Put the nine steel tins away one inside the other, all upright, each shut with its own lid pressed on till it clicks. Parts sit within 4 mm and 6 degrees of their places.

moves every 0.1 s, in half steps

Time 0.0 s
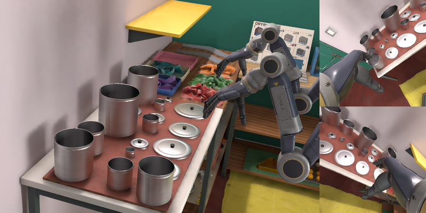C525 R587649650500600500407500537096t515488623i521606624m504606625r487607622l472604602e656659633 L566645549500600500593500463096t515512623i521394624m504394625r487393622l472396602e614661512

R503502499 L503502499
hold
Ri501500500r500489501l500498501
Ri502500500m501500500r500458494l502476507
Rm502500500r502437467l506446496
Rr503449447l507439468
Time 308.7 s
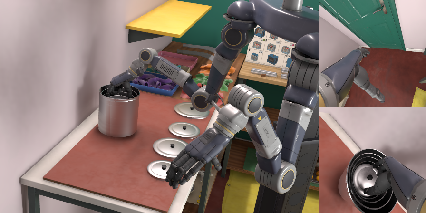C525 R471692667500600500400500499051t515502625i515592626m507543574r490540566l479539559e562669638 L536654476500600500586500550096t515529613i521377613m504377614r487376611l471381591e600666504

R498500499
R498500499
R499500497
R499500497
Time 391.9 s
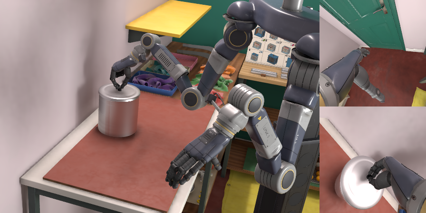C525 R472675668499600505400499499001t515539622i523557624m506555625r489543556l478542551e551666630 L536653476500600500586500550096t515529613i521377613m504377614r487376611l471381591e600666504

Rt501501500i500497500m500499499r500500501l501499501
Rt501501500m500498499
Rt501502500
Rt501503500i499496499m500497499
R505492498t501500500i499499499m500499499r500499502l500500501
R505484498498500499500t500495501i500503500m501504500r500500504
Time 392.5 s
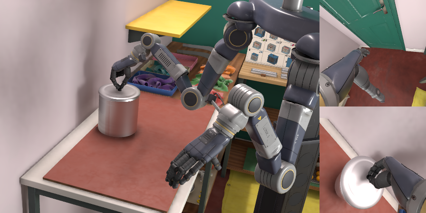C525 R472675668499600505400499499000t516541622i523556625m506556626r490542558l479541552e551665630 L536654476500600500586500550096t515529613i521377613m504377614r487376611l471381591e600666504

R510468497t500483502i500510500m501511500r500499504l500499504
R523458495498500499500t499492502i500506501m500506500
R542460496496500499500t500488501i500511501m500512500r500500502
R559464496496500499500t500497500i500504500m500504500r500500502l500500502
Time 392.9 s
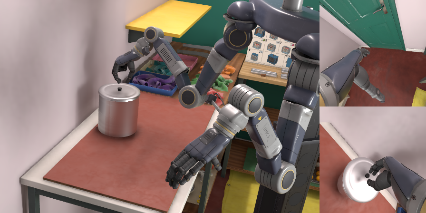C525 R477667667500600503400500499021t515529624i523565626m506565625r490541562l478540556e548664631 L536654476500600500586500551096t515529613i521377613m504377614r487376611l471381591e600666504

R570472493496500499500t500489500i500511500m500511500r500500502
R575482491t500498500i500502500m500502500r500500502l500500502
R578490490498500499500t500491500i500509500m500509500r500500502
R580496490t500497500i500502500m500502500
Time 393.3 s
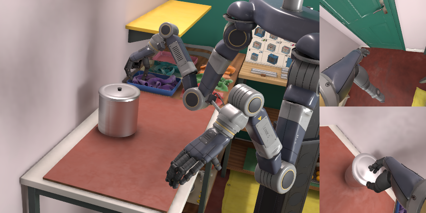C525 R492662665500600502400500499036t515521624i524573626m506573625r490542564l478540558e554667631 L536654476500600500586500550096t515529613i521377613m504377614r487376611l471381591e600666504

R580500490498500499500t500489500i500511500m500510500r500499501
R580502490t500497500i500502500m500502500l501499501
R577502492t500490500i500509500m500510500r500499501
R575502493t500485500i500515500m500515500
